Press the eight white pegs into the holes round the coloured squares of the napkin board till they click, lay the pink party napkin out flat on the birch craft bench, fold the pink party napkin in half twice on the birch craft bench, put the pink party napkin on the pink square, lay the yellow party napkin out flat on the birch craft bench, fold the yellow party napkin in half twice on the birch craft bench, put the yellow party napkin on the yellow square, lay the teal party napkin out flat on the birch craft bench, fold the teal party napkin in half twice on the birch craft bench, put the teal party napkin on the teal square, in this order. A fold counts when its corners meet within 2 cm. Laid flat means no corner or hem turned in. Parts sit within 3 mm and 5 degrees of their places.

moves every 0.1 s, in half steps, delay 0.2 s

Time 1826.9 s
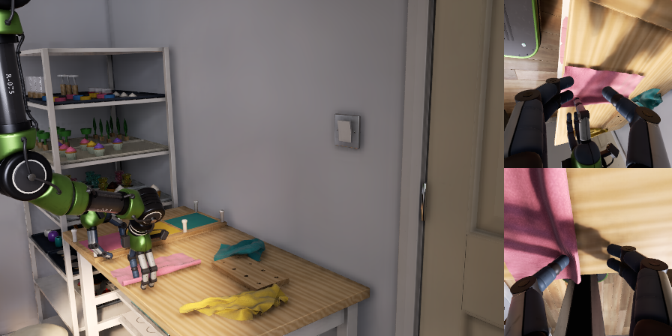C512 R420645573499600500560500420056t500463645i512536646m488536646e379553501 L396632599542591502564469571041t500530645i512471647m488471646e284549591

R506498489
R504498491
hold
R501498496
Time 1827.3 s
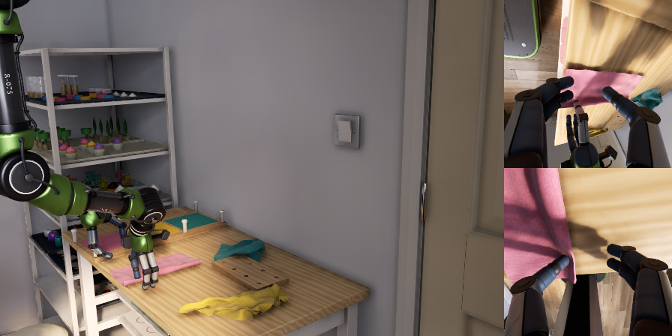C512 R422645572500600500560500420056t500463645i512536646m488536646e378553500 L396632599542591502564469571041t500530645i512471647m488471646e284549591

hold
hold
L489504496496494501500t500504500i500496500m500496500
L477508491493486503500t500509500i500491500m500491500
L464512487491478504500
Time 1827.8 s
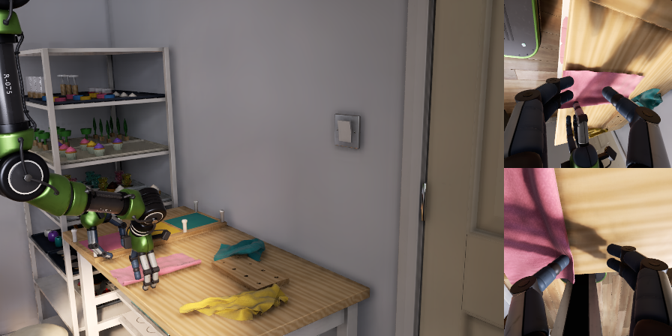C512 R422645571500600500560500420056t500463645i512536646m488536646e378553500 L396632599542591502564469571041t500530645i512471647m488471646e284549591

L457516481489474504500t500506500
L453518480487472506500
L455520481487472506500
L459524482487470506500
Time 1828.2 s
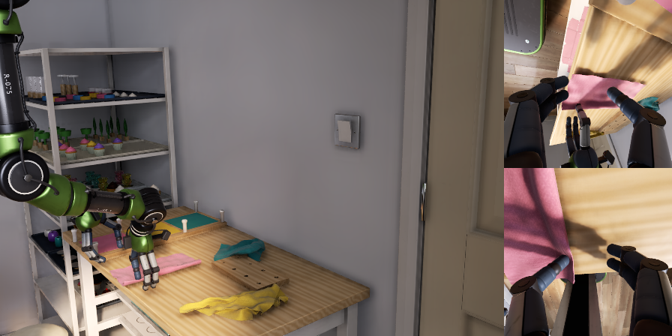C512 R422645571500600500560500420056t500463645i512536646m488536646e378553500 L391634597541591502556473578057t500538645i512463647m488463646e283548594

L467530481487470506500
L475534483485470505500
L481538484485470505500
L482540486485470505500
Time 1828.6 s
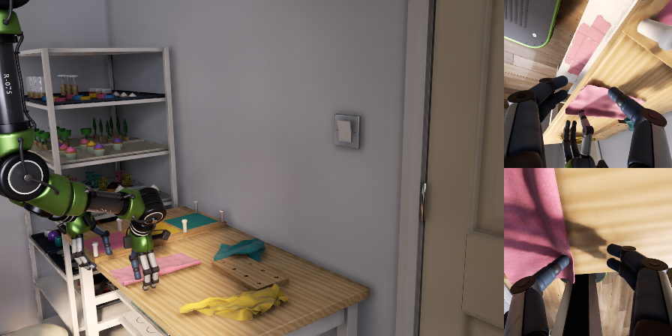C512 R422645571500600500560500420056t500463645i512536646m488536646e378553500 L384638594538593501543481589059t500539645i512463647m488462646e283548597

L484540487487472506500
L486534489487476506500
L488526489491480504500
L493516493493488503500
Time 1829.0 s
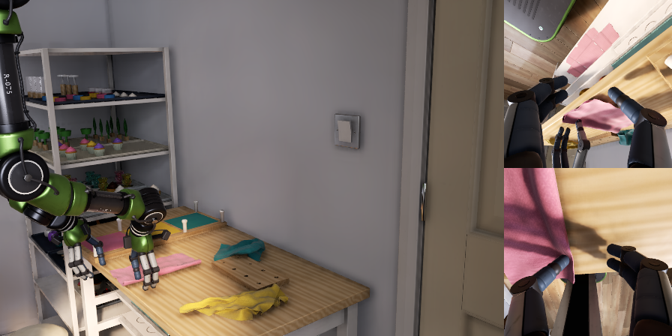C512 R422645571500600500560500420056t500463645i512536646m488536646e378553500 L381645592536593499527491596059t500539645i512463647m488462646e287549597

hold
hold
hold
hold
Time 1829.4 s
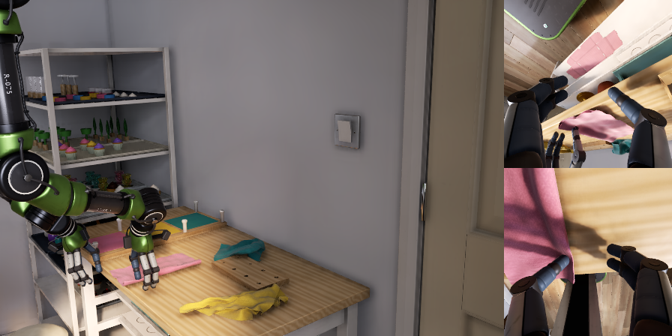C512 R422645571500600500560500420056t500463645i512536646m488536646e378553500 L380649590534594498519495598059t500539645i512463647m488462646e289550597

R503500496
R506498491
R511498488
R513494486
R513492486
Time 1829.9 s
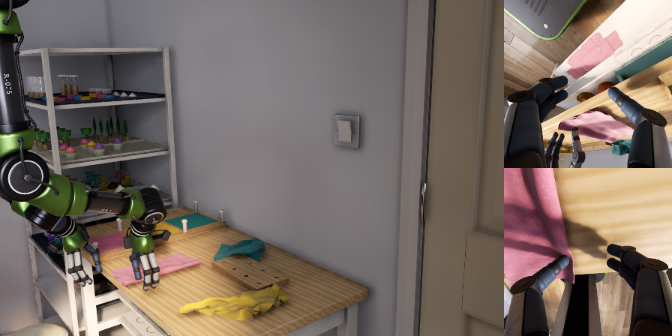C512 R422645570500600500560500420056t500463645i512536646m488536646e378553500 L380649590534594498519496598059t500539645i512463647m488462646e289550597

R511488486
R509486487
R507482487
R506480489
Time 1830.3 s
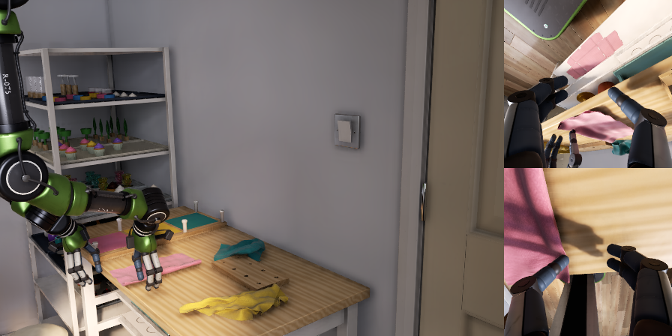C512 R425644568500600500560500420056t500463645i512536646m488536646e378553500 L380649590534594498519496598059t500539645i512463647m488462646e289550597

R504480493
R503478495
R501478496
R503478496
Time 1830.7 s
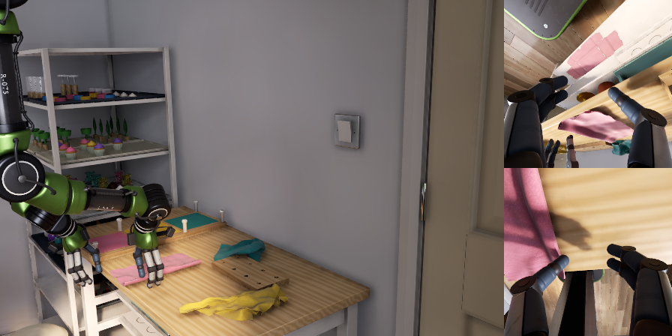C512 R426641567500600500560500420056t500463645i512536646m488536646e377553499 L380649590534594498519496598059t500539645i512463647m488462646e289550597

R503478496
R503478496
R501478496
R501478496
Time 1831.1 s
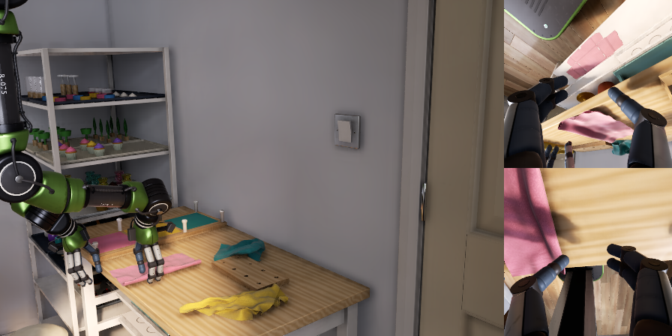C512 R427637566500600500560500420056t500463645i512536646m488536646e376553498 L380649590534594498519496598059t500539645i512463647m488462646e289550597

R501480496
R501482496
R500484498
R500490498
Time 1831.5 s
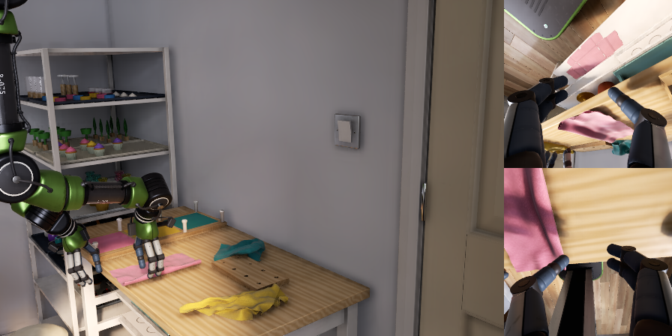C512 R427634566500600500560500420056t500463645i512536646m488536646e375553497 L380649590534594498519496598059t500539645i512463647m488462646e289550597

hold
hold
hold
hold
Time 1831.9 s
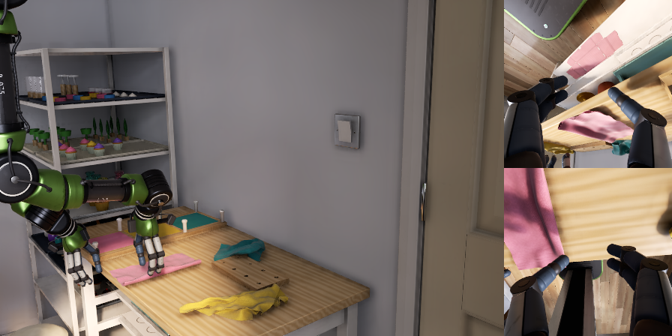C512 R427632565500600500560500420056t500463645i512536646m488536646e375553497 L380649590534594498519496598059t500539645i512463647m488462646e289550597

R500500498501498496500
R504502499502492492500
R511506498501486484500
R517508497501478476500
R523510498499468465500
R527508499498460459500
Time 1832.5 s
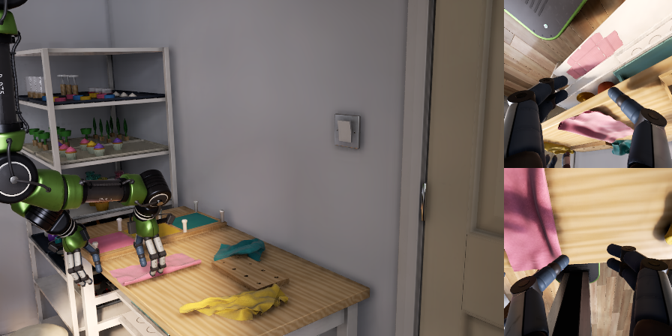C512 R429633565506600501564497423056t500463645i512536646m488536646e374553497 L380649590534594498519496598059t500539645i512463647m488462646e289550597

R530506502498450451500
R533500507497442444500
R535494511496432440500
R535486519494422436500
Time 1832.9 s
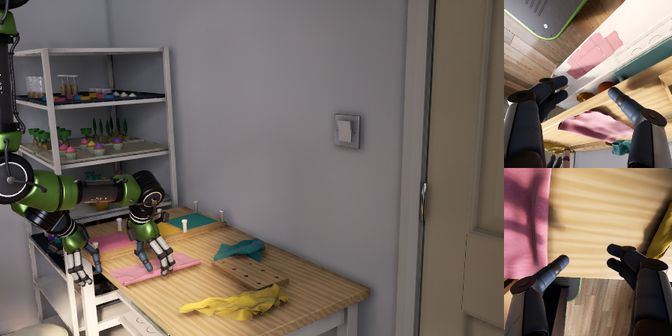C512 R434634566530595504577479440056t500463645i512536646m488536646e373553495 L380649590534594498519496598059t500539645i512463647m488462646e289550597

R529478526491414431500
R522470535490406427500
R512464543486398426500
R499460549482392425500
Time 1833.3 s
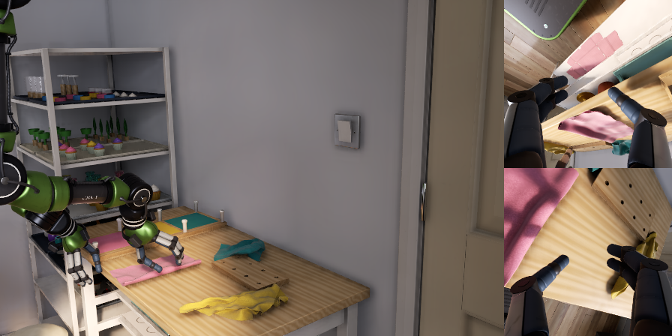C512 R441631570558579522582446479056t500463645i512536646m488536646e371552491 L380649590534594498519496598059t500539645i512463647m488462646e289550597

R488456551480388425500
R474458548476386424500
R463464542472386423500
R454472536468388424500
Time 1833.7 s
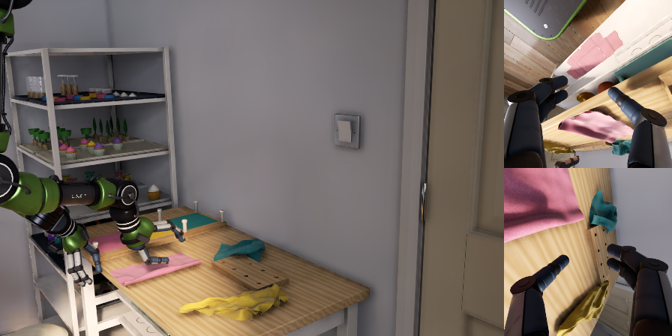C512 R441624579563555555548417529056t500463645i512536646m488536646e369551486 L380649590534594498519496598059t500539645i512463647m488462646e289550597

R450480527464390426500
R448490516459392427500
R447500502455396428500
R449508492453400428500
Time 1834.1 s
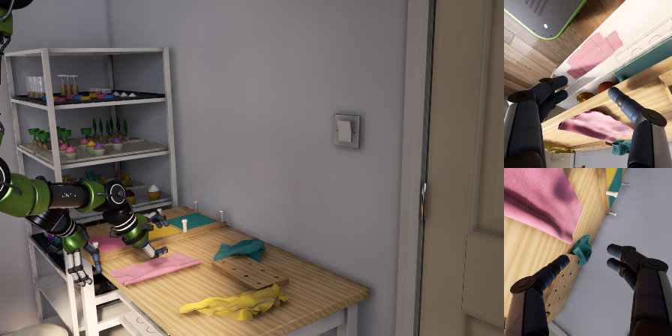C512 R433619585539545581481418555056t500463645i512536646m488536646e367550481 L380649590534594498519496598059t500539645i512463647m488462646e289550597

R455514481451404429500
R462518474450408431500
R470520467450414433500
R477520463452420435500
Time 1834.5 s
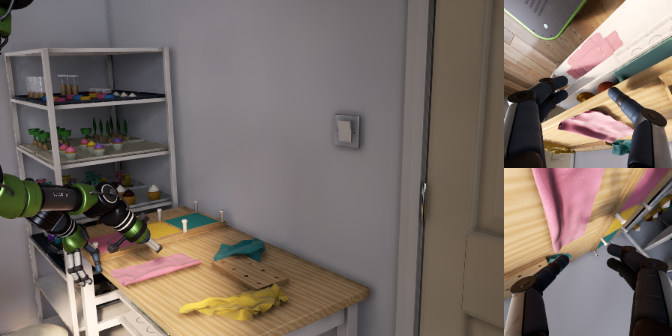C512 R424621584511557581423454543056t500463645i512536646m488536646e365549476 L380649590534594498519496598059t500539645i512463647m488462646e289550597

R483520460453428440500
R492516460454434442500
R498514461458440447500
R503510464463446452500
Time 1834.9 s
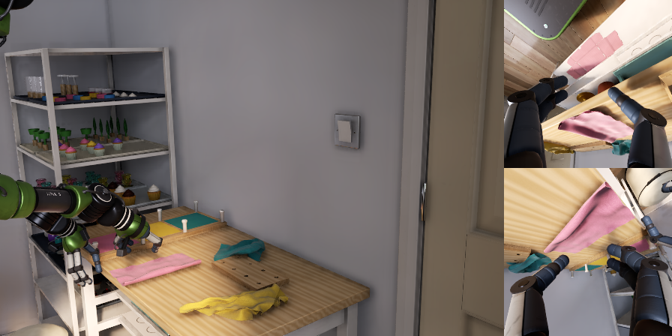C512 R420625577502576565400495508056t500463645i512536646m488536646e364548473 L380649590534594498519496598059t500539645i512463647m488462646e289550597

R504506470468454457500
R505504474473462462500
R506502479478470469500
R505502483482476476500
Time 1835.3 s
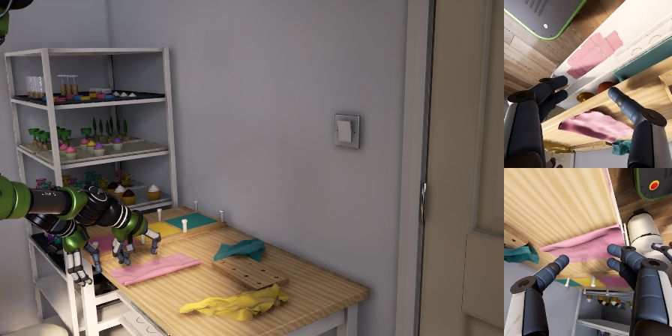C512 R421627571507587548405521476056t500463645i512536646m488536646e363547471 L380649590534594498519496598059t500539645i512463647m488462646e289550597

R504500489487484483500
hold
hold
hold
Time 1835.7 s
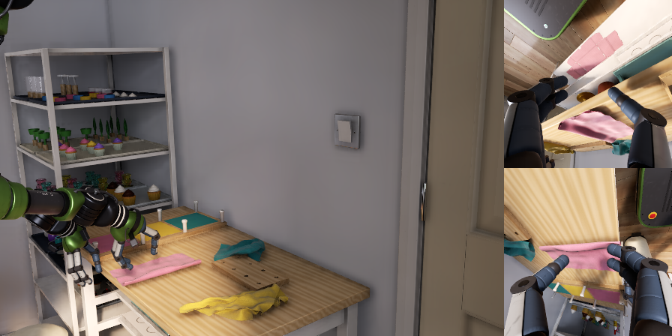C512 R422627568513590541413531461056t500463645i512536646m488536646e362546469 L380649590534594498519496598059t500539645i512463647m488462646e289550597

hold
R495504503500498500500t500505500i500495500m500495500 L504490501504506499500t500495500i500505500m500505500
R489508506 L508480502507512497500
R484514511t500505500 L512468502511522496500t500495500i500505500m500505500
R479518512500498500500t500501500i500500501m500500501 L516460503513528494500t500495500i500505500m500505500
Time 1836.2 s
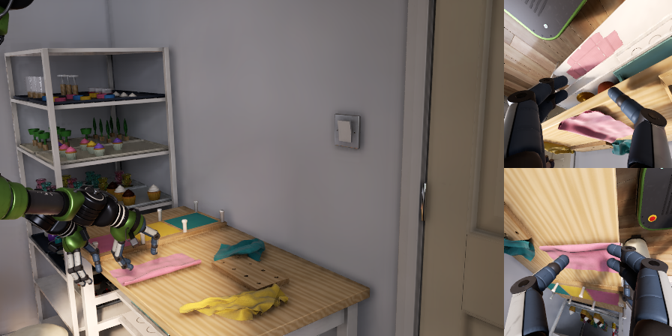C512 R422627568514590540414531460055t500464645i512535646m488535646e363546469 L380648590534594498519495598058t500538645i512463647m488463646e289550597

R475520515500496498500t500509498i500494499m500494499 L518460502515530495500t500499500i500501500m500501500
R475522515t500502500i500497500m500497500 L522462500517532495500t500490498i500508499m500507499
R475520515498496498500t500509498i500493498m500493498 L527470499517532495500t500498500i500502500m500503500
R473520515t500498501i500500501m500500501 L531478500517532495500t500491498i500508498m500507499
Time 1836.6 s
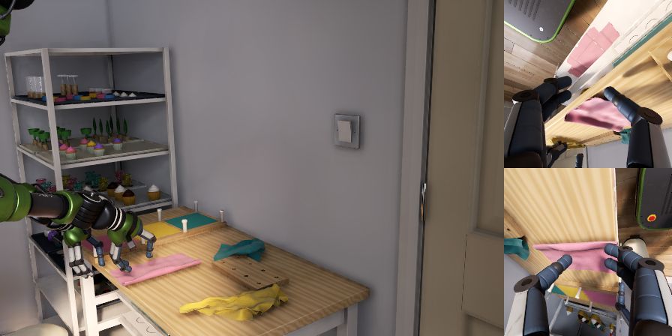C512 R419630570513590540414531459046t500469645i512531647m488531647e366547470 L383643591536593500533488594047t500532645i512469647m488468647e286549598

R475520515 L539486500516532493500t500502501i500499500m500500501
R475520515500498500500i500502501m500502501 L543492500514532493500
R475522515500496500500m500501500 L545498501514534493500
R475522515 L545502501513532494500
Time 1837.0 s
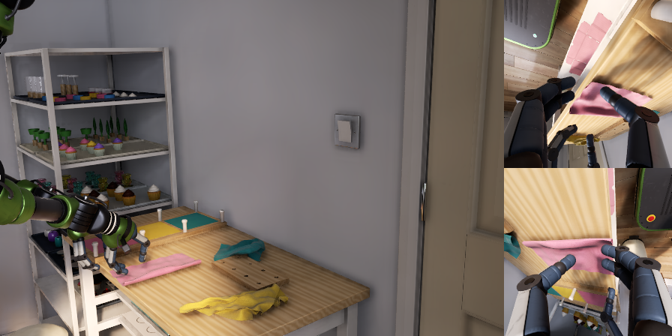C512 R414634573514591540416532457039t500472645i512528647m488528647e370548470 L388638591538592502549478584035t500526644i512474646m488473646e286549597

R477518512500496498500 L539504500513528494500m500499500
R482514509 L531502498511522496500
L516502499
hold
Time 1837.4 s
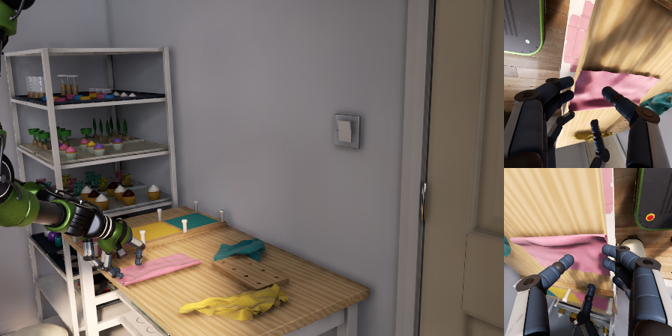C512 R410637576513590540416532456041t500470645i512529647m488529647e373549472 L396638591542591502563470572041t500530646i512471646m488472647e289550595

hold
L500500500
hold
hold
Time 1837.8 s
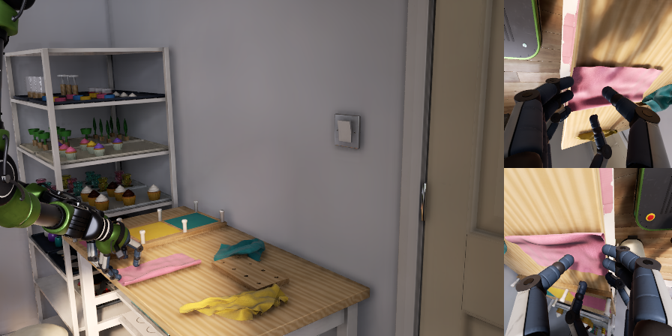C512 R409638576514590541417533455041t500470645i512529647m488529647e374549473 L398639591543590502566467567041t500530646i512471646m488471647e290550594

hold
hold
L500498500
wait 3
R500502500t500498500i500502500m500502500 L500502500t500503500i500498500m500498500
R500506500 L500506500
R500510500t500498500i500502500 L502510500t500502500
R498514500500500502500 L500514500
R498514500 L500514500498502500500
